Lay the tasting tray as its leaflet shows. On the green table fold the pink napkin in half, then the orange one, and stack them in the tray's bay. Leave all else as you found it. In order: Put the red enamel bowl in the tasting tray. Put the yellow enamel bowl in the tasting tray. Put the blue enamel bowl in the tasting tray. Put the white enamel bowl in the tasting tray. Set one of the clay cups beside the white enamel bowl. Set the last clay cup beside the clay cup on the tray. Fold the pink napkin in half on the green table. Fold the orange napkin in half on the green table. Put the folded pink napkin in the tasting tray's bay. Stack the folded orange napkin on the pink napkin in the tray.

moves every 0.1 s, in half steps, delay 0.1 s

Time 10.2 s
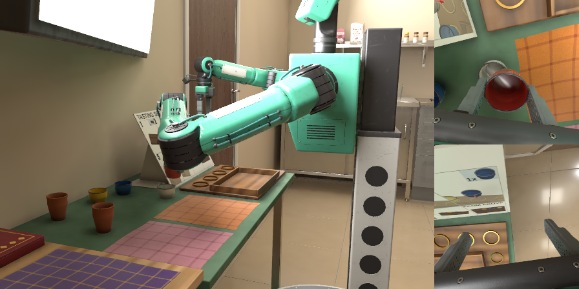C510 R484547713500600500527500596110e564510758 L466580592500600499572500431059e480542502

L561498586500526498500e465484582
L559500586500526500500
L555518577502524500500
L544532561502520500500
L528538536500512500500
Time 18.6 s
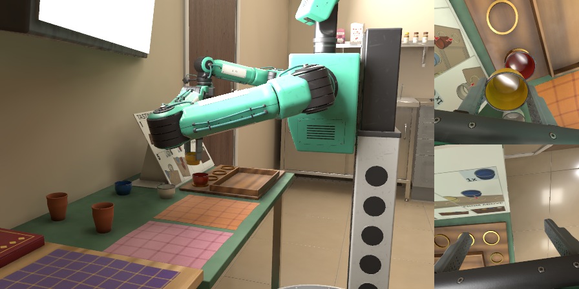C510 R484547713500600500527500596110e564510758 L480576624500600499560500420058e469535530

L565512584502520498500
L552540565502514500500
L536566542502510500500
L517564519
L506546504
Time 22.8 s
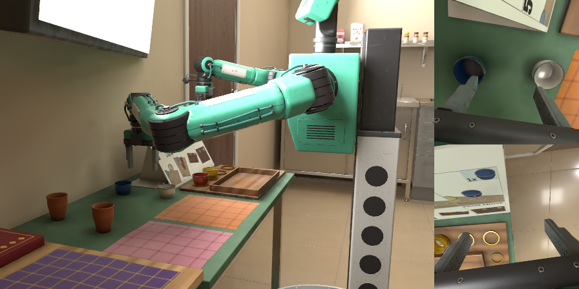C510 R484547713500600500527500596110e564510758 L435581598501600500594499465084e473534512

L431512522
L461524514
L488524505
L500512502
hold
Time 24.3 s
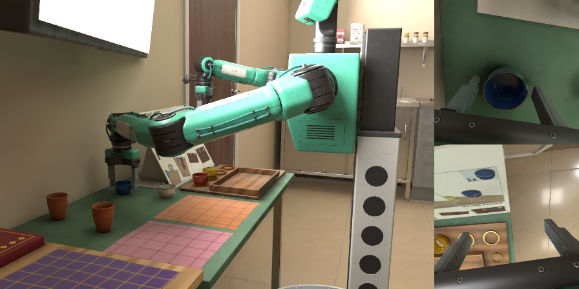C510 R484547713500600500527500596110e564510758 L420598601501600500593499464068e471539523

L502500498
hold
hold
L502500498500500500490
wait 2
L502480498
L502456498
L502426498
L512408497
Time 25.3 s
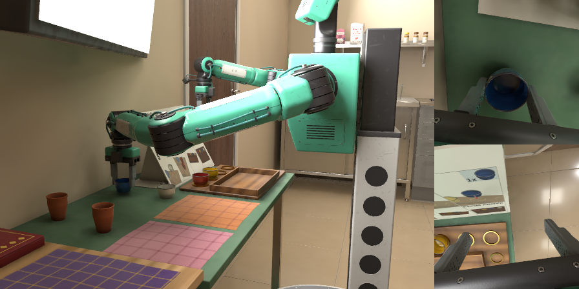C510 R484547713500600500527500596110e564510758 L420594601501600500593499464058e471537523

L539414488500506500500
L567432480500512500500e505474458
L592464475500516500500e513488447
L604486474500518500500e519502443
L611498479500518498500e519508453
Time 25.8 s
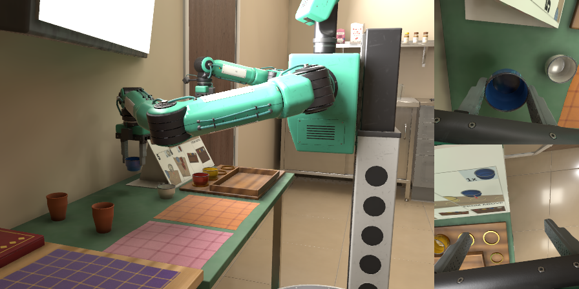C510 R484547713500600500527500596110e564510758 L433576598499600500591501458058e472530513

L613500491498518496500
L607502514498520498500
L602502538500522498500
L591500561500522498500
L577498579500520498500
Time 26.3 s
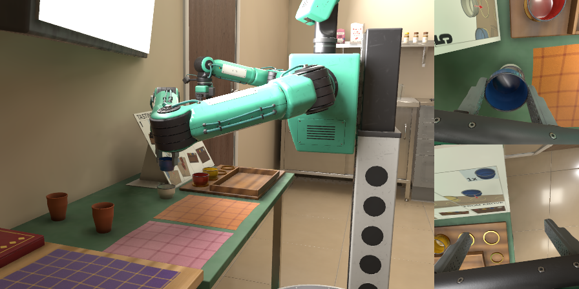C510 R484547713500600500527500596110e564510758 L460576599500600500582500442058e474533508

L565500590500520500500
L561500594500520500500
L557498594500518500500
L557498594502516500500
L556498594502518500500e494500604
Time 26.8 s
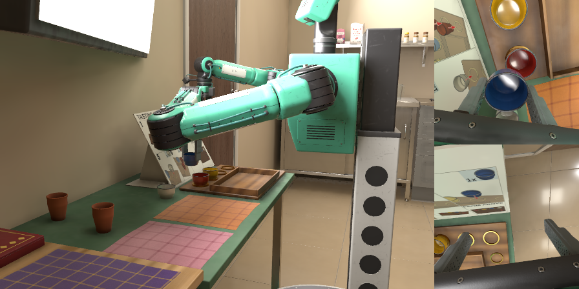C510 R484547714500600500527500596110e564510758 L478576622500600499570499428058e469536531

L556498594502518500500e498496602
L556498596502518500500
L555500591500518500500
L555504591500518500500
L553514587502516500500
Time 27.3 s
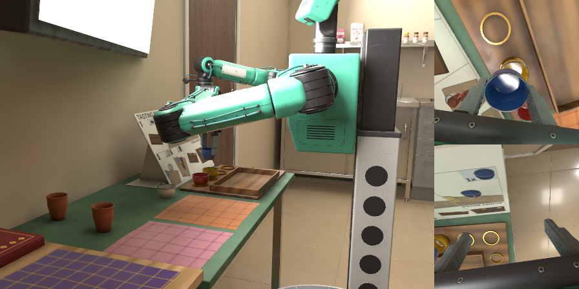C510 R484547714500600500527500596110e564510758 L492576648500600499557499418058e470535559

L540540567502512500500
L527564544502508500500
L513564519
L504546502
L500522496
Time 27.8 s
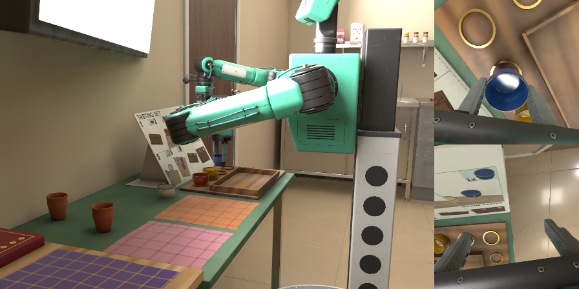C510 R484547714500600500526500596110e564510758 L502587664501600499549499413058e475541575

L500506498
hold
hold
L500500496
L498504496
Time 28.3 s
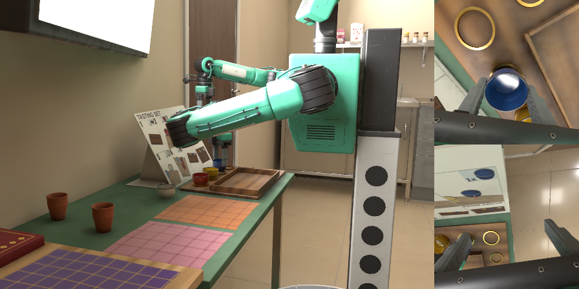C510 R484547714500600500527500596110e564510758 L502591664500600500549500413058e476542575

L498510496
L500514496
L502514498
L502510498
hold
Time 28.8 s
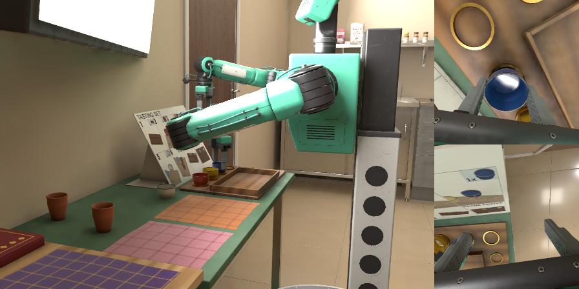C510 R484547714500600500527500596110e564510758 L501594664501600500549500413058e476544574

hold
hold
hold
L500500498500500500520
hold
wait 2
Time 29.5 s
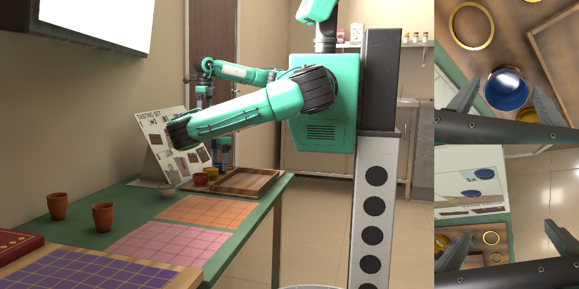C510 R484547714500600500527500596110e564510758 L501595663501600500549499413078e476544574

L502486496
L500466496
L491446483500496500500
L480432461500490500500
L466438434500482500500
